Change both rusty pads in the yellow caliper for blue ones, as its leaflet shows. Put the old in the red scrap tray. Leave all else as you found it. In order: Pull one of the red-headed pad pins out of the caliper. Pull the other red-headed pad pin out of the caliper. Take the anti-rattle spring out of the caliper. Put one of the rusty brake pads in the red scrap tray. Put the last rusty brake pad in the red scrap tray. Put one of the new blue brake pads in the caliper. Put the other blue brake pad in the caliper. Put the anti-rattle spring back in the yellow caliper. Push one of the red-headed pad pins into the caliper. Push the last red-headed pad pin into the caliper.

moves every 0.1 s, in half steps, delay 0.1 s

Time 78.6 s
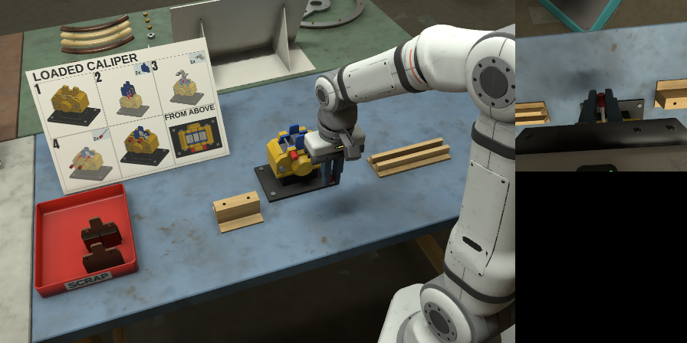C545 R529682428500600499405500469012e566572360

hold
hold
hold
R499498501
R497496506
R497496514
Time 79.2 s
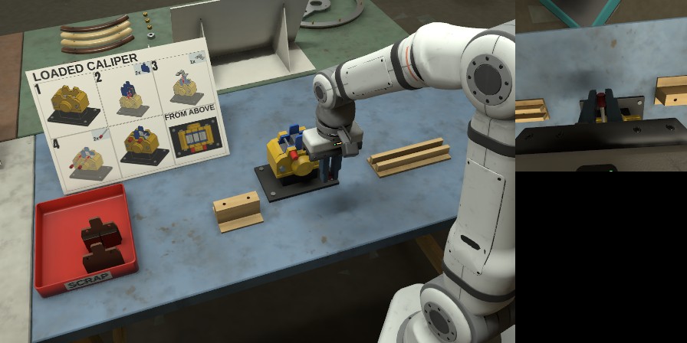C545 R528682429500600499405500469012e565572361

R496498521
R492500531
R486498542
R483498554503502500500
R482498558
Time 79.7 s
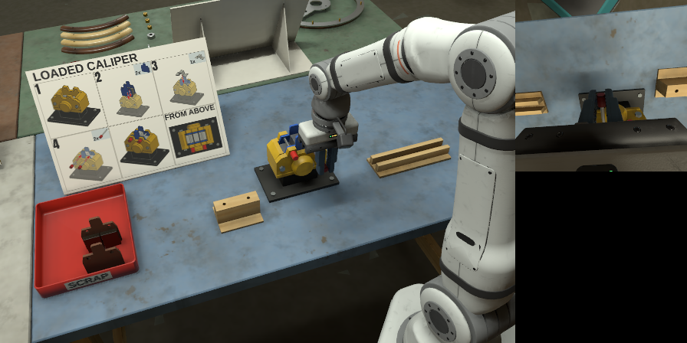C545 R526682436500600499405500469012e563573367

R483498554
R485498550
R486498542
R490500533
hold
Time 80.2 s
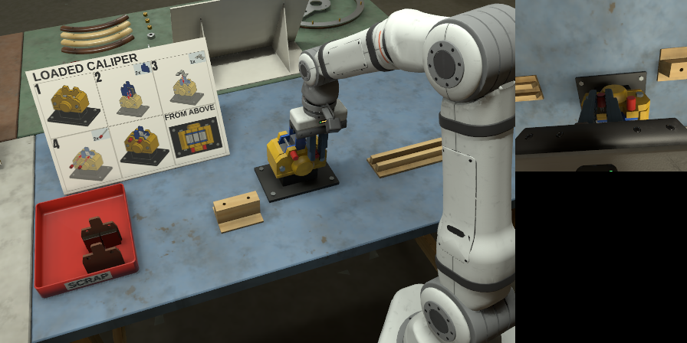C545 R523682446501600499405500470012e559576376

R499500507
R501500499
R503500494
hold
R503498494
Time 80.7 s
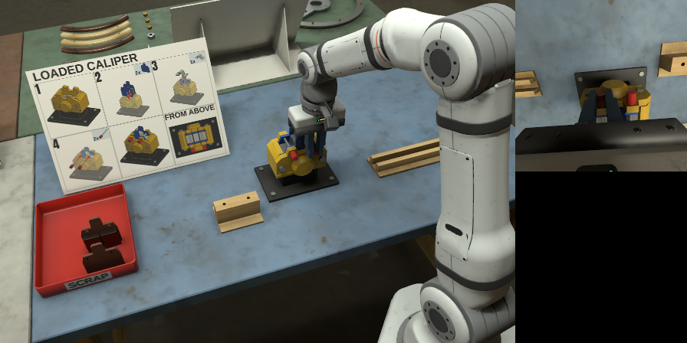C545 R522682448500600500405500470012e558576376

hold
hold
R503498494497500500515
R503498494499500499514
R503498494500500500500
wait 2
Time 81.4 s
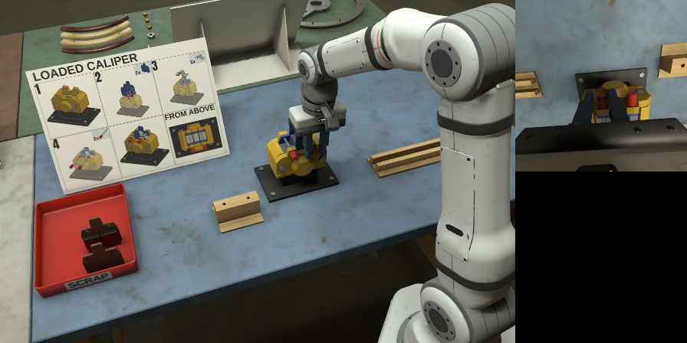C545 R522682447500600500405500470026e559576376

hold
R501500493
R504498484
R508490472
R514478458
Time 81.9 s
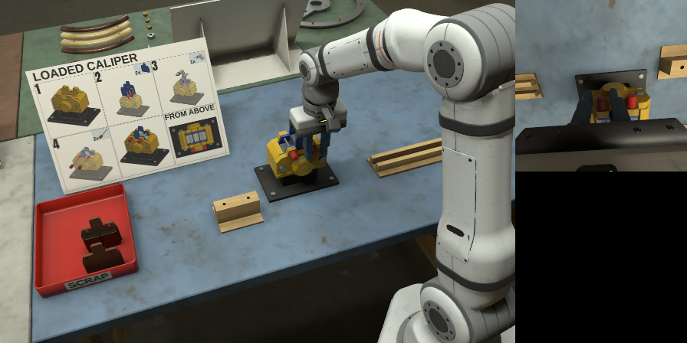C545 R523682446500600500405500470026e559576375

R517456449500500500534
R517430449
R514416458
R511418466
R508436477
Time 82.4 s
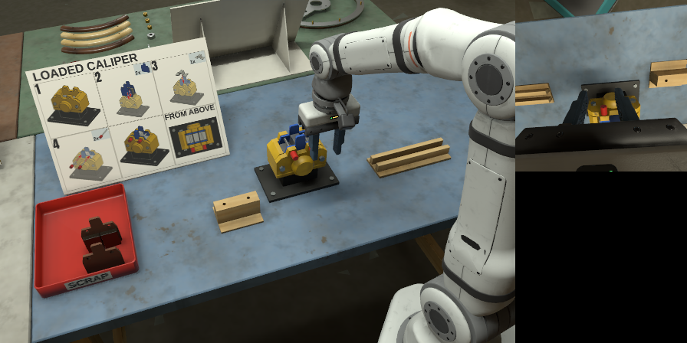C545 R527669435500600501405500470046e567572360

R506456486
R504476493
hold
R500498500
hold
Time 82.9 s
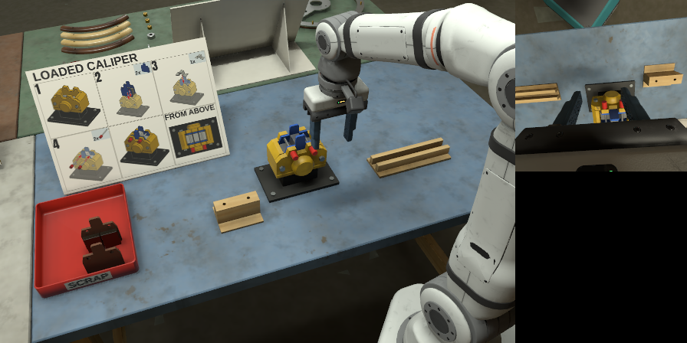C545 R528659431500600500405500470060e570571353

hold
hold
hold
hold
hold
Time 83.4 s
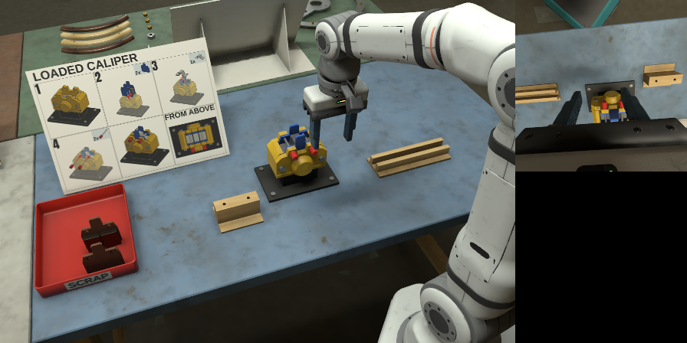C545 R528659431500600500405500470060e570571353

hold
hold
hold
hold
hold
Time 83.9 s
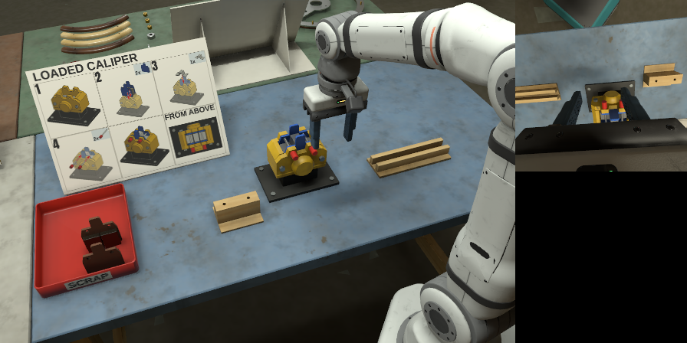C545 R528659431500600500405500470060e570571353

done
